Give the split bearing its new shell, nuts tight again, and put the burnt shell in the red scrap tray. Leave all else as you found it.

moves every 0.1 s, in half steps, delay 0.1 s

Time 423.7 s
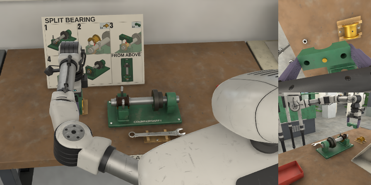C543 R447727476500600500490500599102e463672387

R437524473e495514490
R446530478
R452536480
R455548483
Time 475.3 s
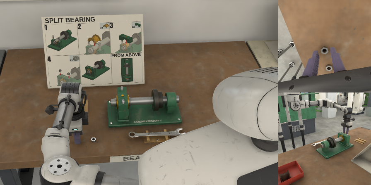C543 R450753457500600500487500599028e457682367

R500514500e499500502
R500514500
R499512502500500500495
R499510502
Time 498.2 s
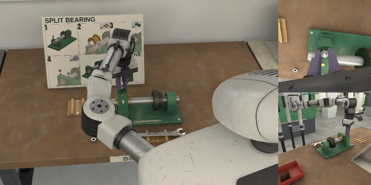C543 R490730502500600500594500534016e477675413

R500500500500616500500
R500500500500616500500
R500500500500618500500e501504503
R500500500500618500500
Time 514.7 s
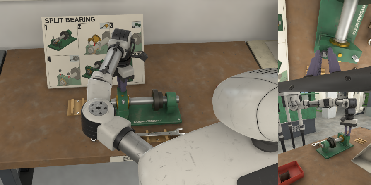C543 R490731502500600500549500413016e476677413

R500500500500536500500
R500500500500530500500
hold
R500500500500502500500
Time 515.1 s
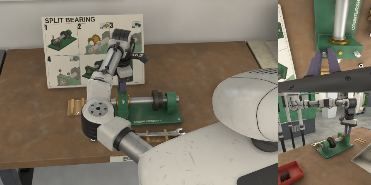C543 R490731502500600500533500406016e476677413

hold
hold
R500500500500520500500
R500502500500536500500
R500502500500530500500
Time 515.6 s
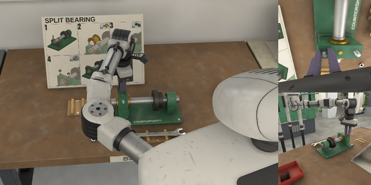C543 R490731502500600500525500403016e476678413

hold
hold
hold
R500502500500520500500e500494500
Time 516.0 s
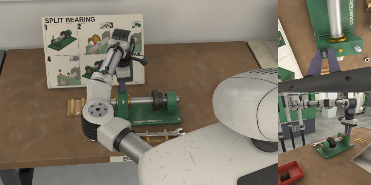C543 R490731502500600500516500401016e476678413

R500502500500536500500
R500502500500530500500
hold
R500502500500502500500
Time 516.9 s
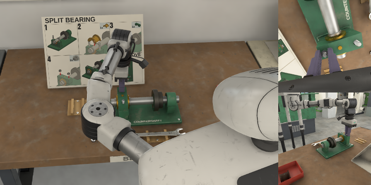C543 R490731502500600500495500400016e476678413

hold
hold
hold
R499500502500518500500
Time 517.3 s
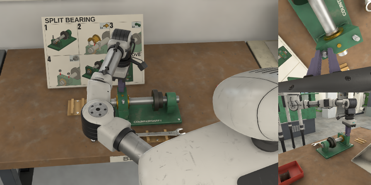C543 R490731502500600500481500402016e476678413

R500500500500536500500e500496500
R500500500500530500500
R500500500500514500500
hold
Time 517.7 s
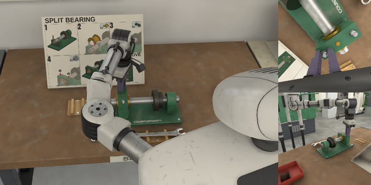C543 R490731502500600500466500406016e476678413

hold
R500500500500520500500
R500500500500536500500
R500500500500532500500
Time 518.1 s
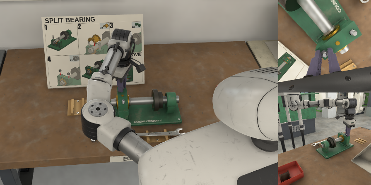C543 R490731502500600500458500409016e476678413

hold
hold
hold
R500500500500510500500
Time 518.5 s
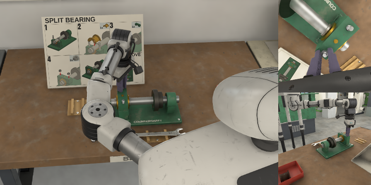C543 R490731502500600500450500414016e476678413

R500500500500516500500
R500500500500514500500
hold
hold
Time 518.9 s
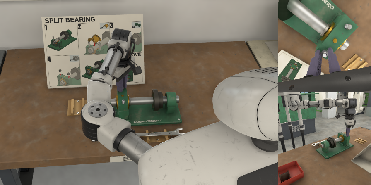C543 R490731502500600500444500417016e476678413

R502500501500512500500
R502500501500518500500
hold
R500500500500508500500
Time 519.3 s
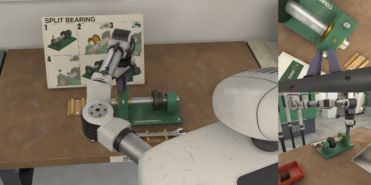C543 R490731502500600500439500420016e476679413

hold
hold
R502500501500510500500e501494498
R502500501500518500500
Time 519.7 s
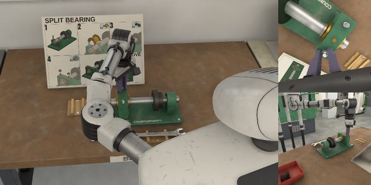C543 R490731502500600500438500421017e476679413

hold
hold
R500500500
R500500500500504500500
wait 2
R500500500500504500514
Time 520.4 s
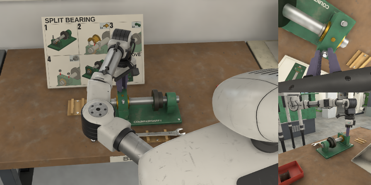C543 R490731502500600500433500426017e476678413

R500500500500504500511
hold
R500500500500502500500
hold
hold
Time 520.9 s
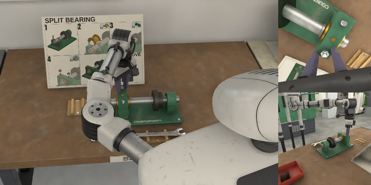C543 R490731502500600500432500426030e476678413

hold
hold
R500490500
R500482500
R499474502
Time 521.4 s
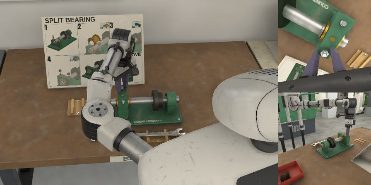C543 R490729502500600500432500427028e476677413

R499476502500498500500
R495480496500490500500
R489488488500482500500
R487492483500478500500
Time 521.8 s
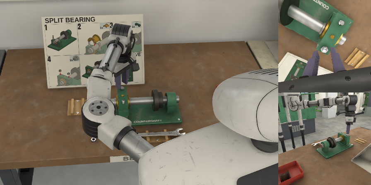C543 R489725501500600500437500422028e476676412

R487492483500476500500e488490484
R485492482500472500500
R485494482500472500500
R483496480500472500500
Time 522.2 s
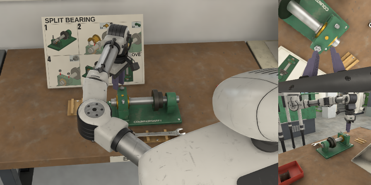C543 R486724498500600500450500413028e474674410

R482496477500470500500
R483498474500468500500e483494474
R482500471500468500500
R480502470500468500500
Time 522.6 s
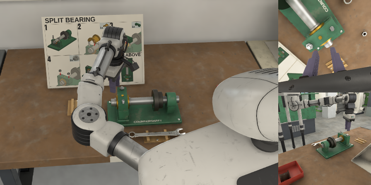C543 R482723493499600500472500404028e470673403

R479504468500468500500
R478506465498466499500
R478508464498466499500e482498465
R477510461500466500500
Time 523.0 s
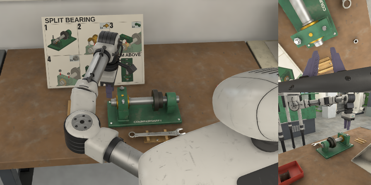C543 R478724486500600500495500400028e467674397

R477512461500466500500
R476514458500464500500
R476514458500464500500
R476514457500464500500e484500457
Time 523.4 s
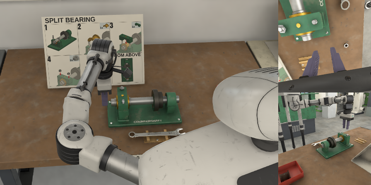C543 R473727478499600500520500402028e463675388

R476514458501466498500
R477516461500466500500
R480516464498464499500
R484518465498464499500
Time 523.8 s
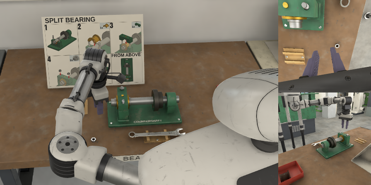C543 R469730470500600500543500410028e460676380

R485520468500464500500e491502468
R488520473500466500500
R490520478500466500500
R492524480500464500500
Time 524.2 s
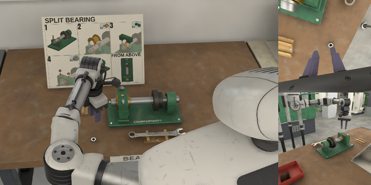C543 R466734464500600500564500423028e458677374

R493528483500462500500
R495534482500460500500e497510484
R495538482500462500500
R497538484500464500500
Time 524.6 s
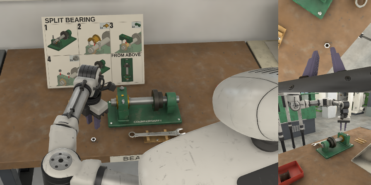C543 R465740461500600500582500443028e458680370

R497538489500468500500
R498536493500476500500
R497532495500484500500
R501528498500490500500
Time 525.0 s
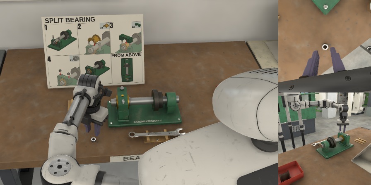C543 R464747459500600500590500457028e457683369

R500524500500494500500e499506502
R500520500500496500500
R500518500
hold
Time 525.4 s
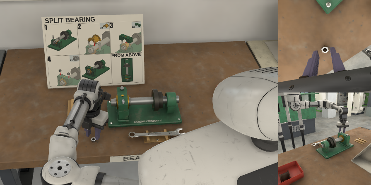C543 R464751459500600500592500461028e457685369

hold
R500500500
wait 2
R500506500
R501510498500500500503
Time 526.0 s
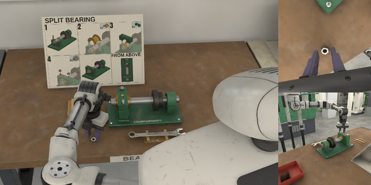C543 R464753459500600500592500461028e457685369

R501514498
R499514497
R499514497500500500495
R499512497
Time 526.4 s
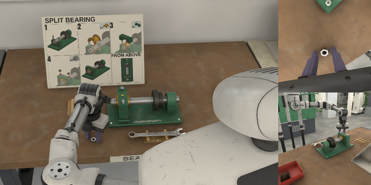C543 R464756458500600500592500461031e457687369

hold
hold
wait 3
R500500500500500500474
hold
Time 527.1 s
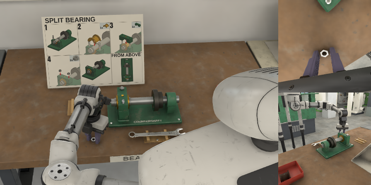C543 R464756458500600500592500461026e457688368

hold
hold
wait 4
R500494500
R500486500
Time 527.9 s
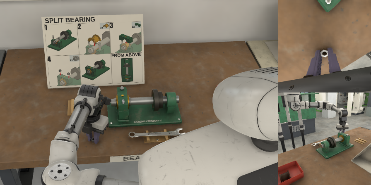C543 R464756458500600500592500461016e457688368

R500482500
R500482500500498500500
R500480500500490500500
R502474501500482500500e500482500
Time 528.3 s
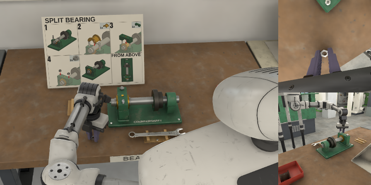C543 R464753458500600500593500462016e457686368

R503472503500476500500
R505472504500474500500
R504472506500472500500
R504472506500472500500
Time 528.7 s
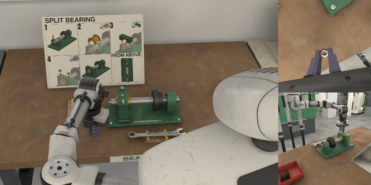C543 R465748459500600500597500476016e457683369

R506470506500470500500
R508472507500470500500e502480507
R508472507500468500500
R506472506500468500500
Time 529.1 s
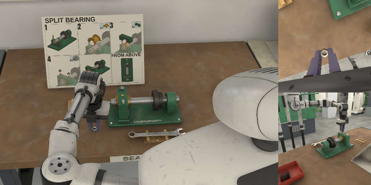C543 R466742460499600500600501499016e458679370

R506472506499466497500
R508472507501466498500
R510474509500466500500e503480509
R510476509500466500500
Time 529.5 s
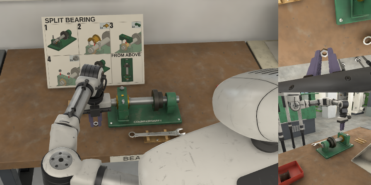C543 R468736461500600500597500523016e458677371

R511478512500464500500
R511478512500464500500
R515478513500464500500
R517480514500462500500
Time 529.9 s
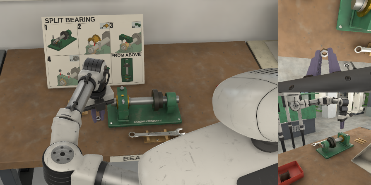C543 R470732463500600500590500543016e459675373

R520482517500462500500e507482519
R519482519500462500500
R520482521500464500500
R522482522500464500500
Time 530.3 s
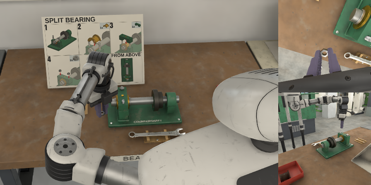C543 R474728467500600500573500568016e460671378

R524484523500464500500
R524484523500462500500e511482525
R526486525500462500500
R526486525500464500500
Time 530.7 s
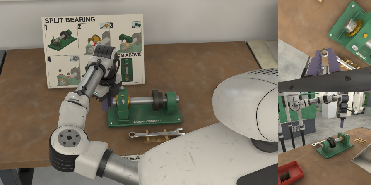C543 R479724471500600500554500584016e462668384

R524490524500464500500
R522492524500464500500
R520494521500466500500
R520496521500466500500e510488522
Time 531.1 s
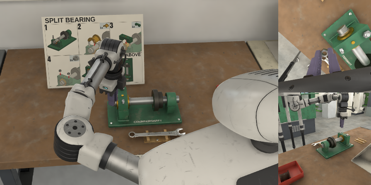C543 R483722476500600500531500595016e465667389

R522500522502464501500
R522502522502462501500
R522506522501462498500
R521506519501464498500
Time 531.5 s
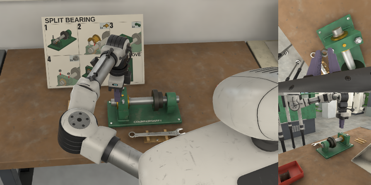C543 R487722480500600500509500600016e466665392

R516508516500472500500
R511508510500482500500
R507510504500490500500e506496506
R504510501
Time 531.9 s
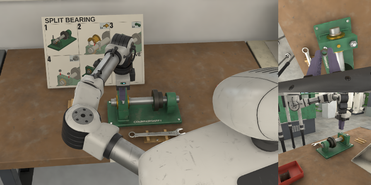C543 R491724484501600500488500599016e468666396

R502510501
R501508503
R500508500
hold
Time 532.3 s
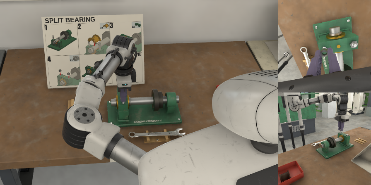C543 R491726484500600500487500599016e468666396

hold
hold
R502502501
hold
R502502501
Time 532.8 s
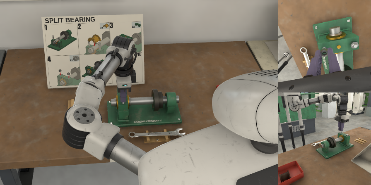C543 R491726484500600500487500599016e468666396

R500502500
R500506500
R500508500
R503506499
